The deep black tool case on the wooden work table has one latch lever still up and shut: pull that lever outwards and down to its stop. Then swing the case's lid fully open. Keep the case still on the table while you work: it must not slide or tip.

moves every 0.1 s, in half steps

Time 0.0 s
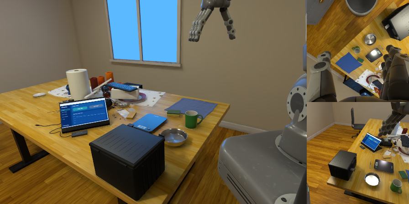C521 R565505460500600500402500480152t500408676i530590678m500590678r470590678e585443363

Rt500501500i500499500m500499500r500499500
R498502499t500502501
R496504500t500509504i500495502m500495502r500495502
R489510499500498500500t500503500i500499500m500499500r500499500
R484516497500496500500t500509503i500495502m500495502r500495502
R477522498500494500500t500498498i500499499m500499499r500499499
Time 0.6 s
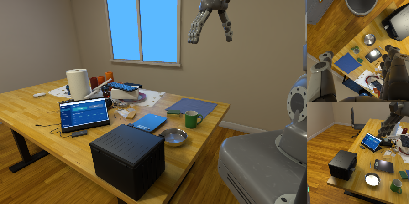C521 R563506460500600500402500479150t500414678i530587679m500587679r470587679e585443364

R470526497500492500500t500500498i500498499m500498499r500498499
R464532497500490500500i500499498m500499498r500499498
R458538496500490500500t500502498i500497499m500497499r500497499
R453544496500488500500t500503499i500496500m500496500r500496500
R450548495502488501500t500504499i500495500m500495500r500495500
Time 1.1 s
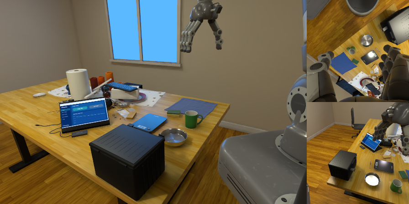C521 R552516459501600499405501470142t500416676i530582678m500582678r470582678e583444365

R444554492502486501500t500503500i500495500m500495500r500495500
R441556490502484501500t500504500i500496500m500496500r500496500
R437560493500484500500t500508500i500496500m500496500r500496500
R434564494499484502500t500504500i500496500m500496500r500496500
R430564494501484503500t500508500i500496500m500496500r500496500
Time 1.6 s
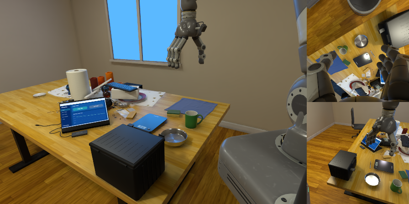C521 R536533457501600499410500457127t500424676i530574678m500574678r470574678e579446370

R426564493502482501500t500502500i500496500m500496500r500496500
R424564494502482501500t500507500i500495500m500495500r500495500
R422566493502482501500t500502500i500495500m500495500r500495500
R425568492502482501500t500507500i500495500m500495500r500495500
R425570492500482500500t500502500i500495500m500495500r500495500
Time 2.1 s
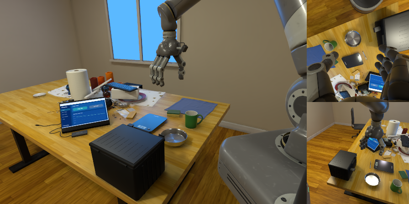C521 R515551455501600500419501442114t500430676i530568678m500568678r470568678e572452380

R426570493499482502500t500508500i500495500m500495500r500495500
R432566495501482503500t500507500i500495500m500495500r500495500
R437562493502484501500t500508500i500495500m500495500r500495500
R438558491502484501500t500501500i500495500m500495500r500495500
R440556492501484503500t500506500i500495500m500495500r500495500
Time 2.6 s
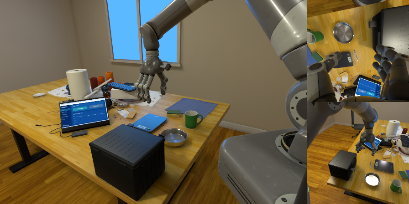C521 R496570453501600500429501429099t500438676i530560678m500560678r470560678e562462391

R445554495501486503500t500501500i500495500m500495500r500495500
R450550495502488501500t500508500i500495500m500495500r500495500
R453546496502488501500t500502500i500495500m500495500r500495500
R459540494502490501500t500502499i500495500m500495500r500495500
R464534497502492501500t500501499
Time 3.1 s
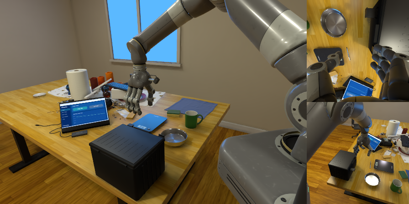C521 R482583452501600500438501422087t500443676i530553678m500553678r470553678e553472397

R470526499501492503500t500503500
R477522498499494502500t500501500
R484516497500496500500t500506500i500496500m500496500r500496500
R489508499t500503500i500499500m500499500r500499500
R496504500t500506500i500497500m500497500r500497500
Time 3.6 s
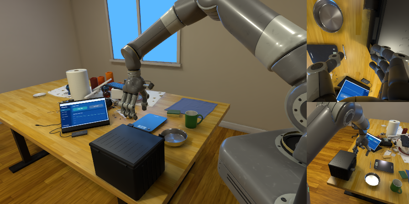C521 R476589451501600500442501419079t500447676i530549678m500549678r470549678e548477399

R500502500t500501500i500501500m500501500r500501500
hold
Rt500499500
hold
R500502500
R501506498
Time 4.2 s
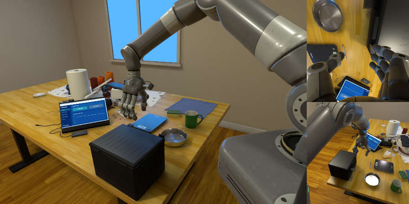C521 R476589451501600500442501419079t500448676i530550678m500550678r470550678e548477399

R502512496500498500500
R502518496
R501520498
R499522497
R500520496
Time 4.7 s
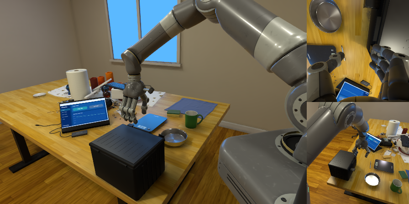C521 R476594451501600500442500418079t500448676i530550678m500550678r470550678e547479400

R502514496
R501506498
hold
R500502500
Rm500501500
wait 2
R501504498
R502506501
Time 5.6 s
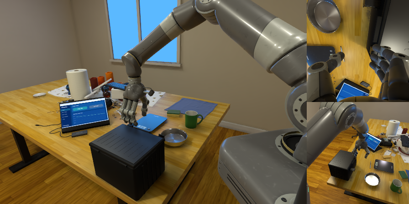C521 R476596450500600500443500418079t500448676i530550678m500550678r470550678e547479400

R504508502500500500500
R505510504m500501501
R506510507
R506510507
R506512505
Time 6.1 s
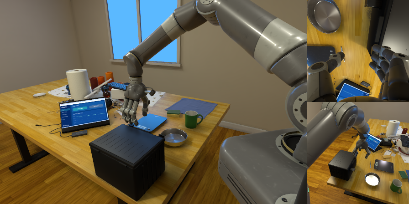C521 R477596451499600499443499418081t500448676i530550678m500552678r470550678e548480401

R506512505
R506512505m500498501
R506512505
hold
hold
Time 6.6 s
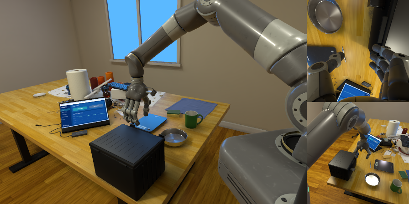C521 R478597453499600499442499418076t500448676i530550678m500547678r470550678e549481402

Rm500503501
Rm500505501
Rm500506501
R501506498m500507501
R502508501
R505510504m500508501
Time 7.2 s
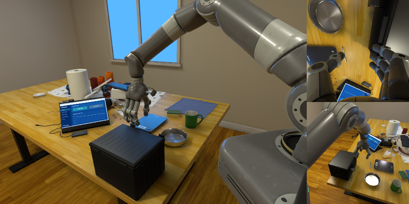C521 R478597453499600500442499418076t500448676i530550678m500547678r470550678e549481402

R506510505m500508501
R506510507m500508501
R506510507m500508501
R506510507m500508501
R505510504
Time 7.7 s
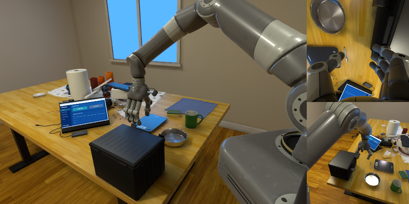C521 R480598456500600500442499418079t500448676i530550678m500550678r470550678e549482403

R504508502m500507501
hold
R501506498
hold
Rm500506500
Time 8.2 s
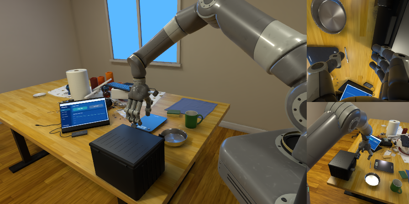C521 R480599456500600500442500418080t500448676i530550678m500551679r470550678e550482403

hold
R498500495m500505500
R496492494
R493488492
R492490490
R491496487500500500500m500503500
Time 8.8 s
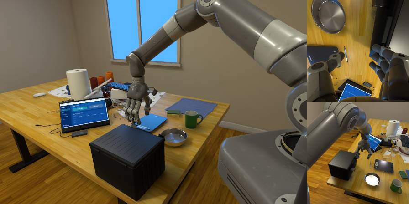C521 R479597455500600500442500418081t500448676i530550678m500553679r470550678e549481402

R488502483497500501500m500503500
R492506490497500503500m500497499
R498510499493500506500m500496499
R507514508490500507500m500496500
R512518512487500509500
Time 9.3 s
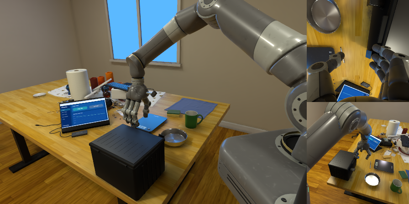C521 R478599453497600495443494418081t500448676i530550678m500552678r470550678e550483404

R509518513486500511500
R511520514486500511500
R509522513484500510500m500498500
R508524512484500510500
R507522510487500509500m500498500
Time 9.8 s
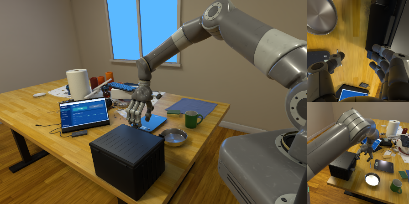C521 R480604456487597481444477420080t500448676i530550678m500551678r470550678e557492412

R506518507490500507500m500498500
R505514504493500506500m500498500
R501512503
R501508503499500502500
R500504500
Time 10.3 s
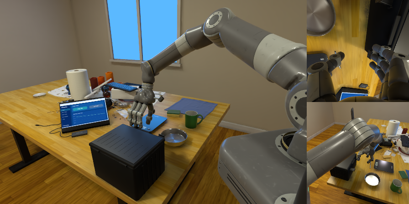C521 R481608457482595475446469422079t500448676i530550678m500550678r470550678e559498415

hold
hold
R502506501
R501508503
hold
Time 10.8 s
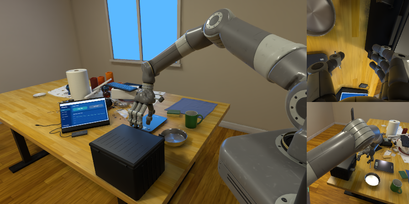C521 R481608457482595475446469422080t500448676i530550678m500551678r470550678e559498415

hold
Rm500497501
hold
Rt500501500i500499500m500498501r500499500
R503494499498500499500t500504500i500498500m500497500r500498500
R503484497497500503500t500506500i500497500r500497500
R503480497494500504500i500497500m500497500r500497500
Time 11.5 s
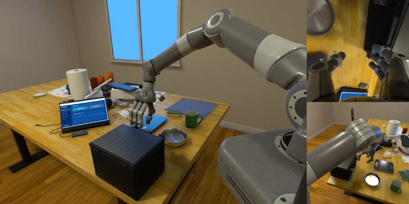C521 R481606457480594472446466423075t500452676i530548678m500549678r470548678e560498415

R505480494491500505500t500506500i500496500m500496500r500496500
R507488490488500508500t500501500
R510494487484500510500t500505500i500497500m500497500r500497500
R516496483480500515500t500513498i500493499m500493499r500493499
R519496478477500516500t500504500i500495500m500495500r500495500
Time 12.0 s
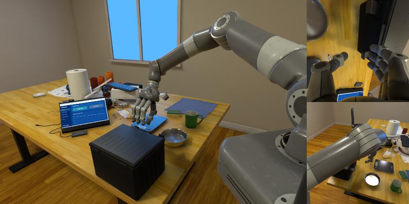C521 R484603453472587459450450429059t500461675i530542678m500543678r470542678e566500417

R518498475475500517500i500496500m500495500r500496500
R516498474474500519500t500503500m500499500
R515500476474500519500t500512498i500495500m500495500r500495500
R512498479475500517500t500504500
R510500478475500517500i500495500m500496500r500495500
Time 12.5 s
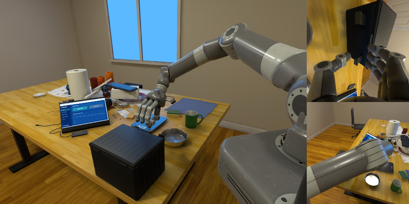C521 R488602447460571443460430441048t500467675i530537678m500538678r470537678e576509421

R507502475475500517500t500501501i500495500m500496500r500495500
R505502474475500517500i500495500m500496500r500495500
R504500473475500517500t500504500i500495500m500496500r500495500
R502502472475500517500t500504500i500496500m500496500r500495500
R501502474477500516500t500504500i500496500m500496500r500496500
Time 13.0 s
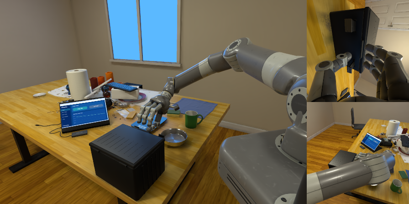C521 R488602438449546427474411462039t500470676i530529678m500532678r470529678e582522424

R497500477483500512500i500496500m500496500r500496500
R496500480487500509500m500496500
R494500484491500505500m500496500
R495502487495500502500t500504499i500499500m500499500r500499500
R492500488497500503500t500501500m500498500
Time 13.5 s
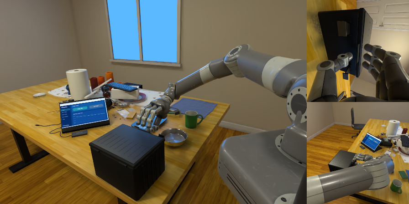C521 R487601434446536424479407470031t500473675i530526678m500527678r470526678e584527424

R492500488497500503500t500503500i500499500m500499500r500499500
R491500487t500499500i500500501r500500501
R491502487
R495500491r500501500
Rt500499501
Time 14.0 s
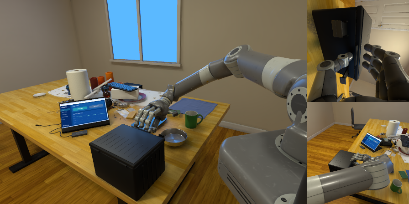C521 R485602431446535423480406472030t500473675i530526679m500526678r470526678e584528425

hold
hold
R498500499t500502500i500498499m500498500r500498500
R499496497t500505499i500496499m500499500
R499494497t500504500m500498501r500497500
R500490500503500499500t500503499i500498500m500499500
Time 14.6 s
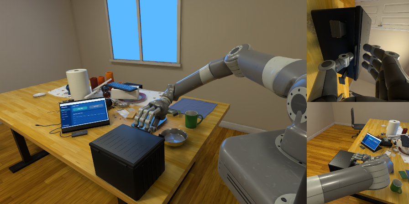C521 R485601430446535423480406471027t500475676i530523678m500525678r470524678e584527424

R500484500506500496500t500511496i500495498m500495498r500494498
R499478497510500493500t500520492i500490497m500490497r500490497
R498470495513500491500t500524489i500488496m500488496r500488496
R498462495516500490500t500517492i500492497r500492497
R494458493517500488500t500512496i500491498m500495499r500493498
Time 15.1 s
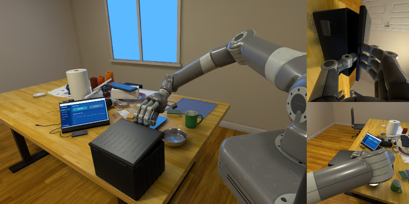C521 R484593429449547428473412461008t500486672i530517676m500517676r470517676e585515423

R493458492517500488500t500506498i500494499m500497500r500496499
R492460490517500488500t500504499i500495499m500498500
R492466488516500490500t500503499i500497499m500500501r500498500
R495480491t500502500i500497500
R497494497503498497500t500501501i500498500m500501501r500500501
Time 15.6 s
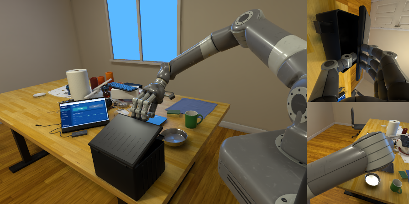C521 R483585428453559434466420451009t500485673i530517677m500517677r470517677e584499419

R498500499t500499501i500499500
R499500497500500500500r500501501
R499500497t500499500
Rt500499501i500500501
R499498497
